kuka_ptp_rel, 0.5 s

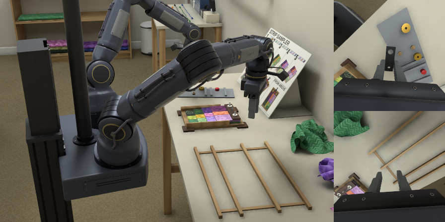R joints 27 38 52 84 -48 83 -106, 510 -213 1016, 0 0 -100, -66 -75 0, 37. L joints 4 28 -7 94 -20 56 -52, 482 306 935, 0 0 -100, 80 60 0, 21. Torso joints 507. Base. Camera -131 -1337 1629, 26 86 -43, 96 -30 -1

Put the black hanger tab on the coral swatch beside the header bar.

R: PTP_REL {A1 0.04, A2 -0.04, A3 0.02, A4 0.09, A5 0.01, A6 -0.05, A7 0.03}
L: PTP_REL {A1 -3.10, A2 7.65, A3 10.84, A4 -5.81, A5 -6.31, A6 3.50, A7 -34.25}
L: GRIP(16.5)
